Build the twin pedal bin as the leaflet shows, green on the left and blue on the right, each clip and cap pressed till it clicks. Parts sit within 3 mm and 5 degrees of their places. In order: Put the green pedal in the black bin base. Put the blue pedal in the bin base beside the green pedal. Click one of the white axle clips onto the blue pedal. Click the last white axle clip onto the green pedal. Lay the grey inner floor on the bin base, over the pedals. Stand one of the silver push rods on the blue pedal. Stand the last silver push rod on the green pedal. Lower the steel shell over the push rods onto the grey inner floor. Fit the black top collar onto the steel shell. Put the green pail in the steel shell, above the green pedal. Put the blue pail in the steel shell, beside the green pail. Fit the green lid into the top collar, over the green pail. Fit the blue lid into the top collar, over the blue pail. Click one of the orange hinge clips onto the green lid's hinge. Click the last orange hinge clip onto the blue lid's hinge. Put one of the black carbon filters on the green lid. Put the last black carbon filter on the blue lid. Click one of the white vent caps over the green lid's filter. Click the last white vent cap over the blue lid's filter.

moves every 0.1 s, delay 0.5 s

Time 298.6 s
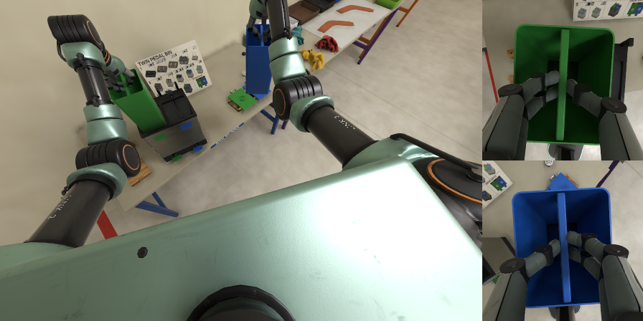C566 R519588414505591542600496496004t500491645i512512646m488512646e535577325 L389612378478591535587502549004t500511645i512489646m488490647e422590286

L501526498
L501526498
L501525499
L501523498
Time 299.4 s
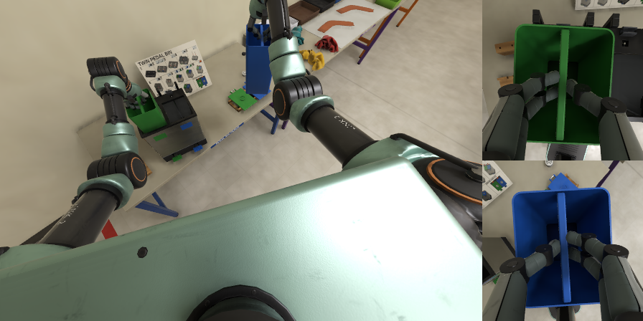C566 R519588414505591542600496496004t500491645i512512646m488512646e535577325 L389637378478591534587502549004t500511645i512489646m488490647e424597281

hold
hold
hold
L500500497
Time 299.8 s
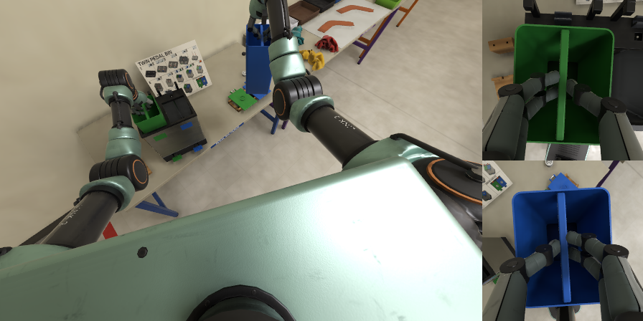C566 R519588414505591542600496496004t500491645i512512646m488512646e535577325 L389646378478591534587502549004t500511645i512489646m488490647e424599280

L500503497
L499508497
L499510496
L500513496
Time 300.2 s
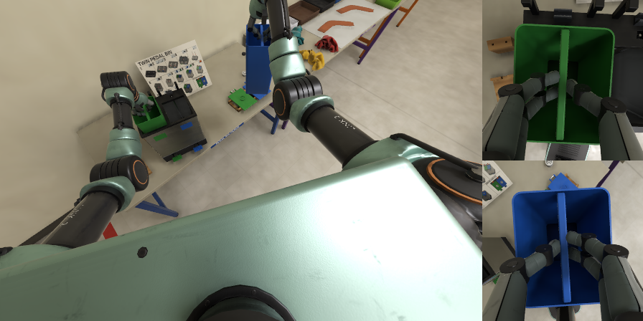C566 R519588414505591542600496496004t500491645i512512646m488512646e535577325 L389647378478591535587502549004t500511645i512489646m488490647e424599280

L501514497
L501513498
L500512498
L500510499
